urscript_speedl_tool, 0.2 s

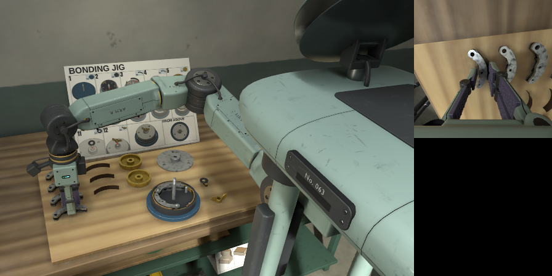R -299 687 748, 0 100 0, -33 0 94, 23. Base. Camera 726, 4 52 85, 100 -8 0

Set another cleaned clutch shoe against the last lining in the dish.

speedl(in_tool([0.000, -0.002, 0.000, 0.00, 0.00, 0.00]), a=5)
rq_move(255)
set_base([0.000, 0.000, 0.00])
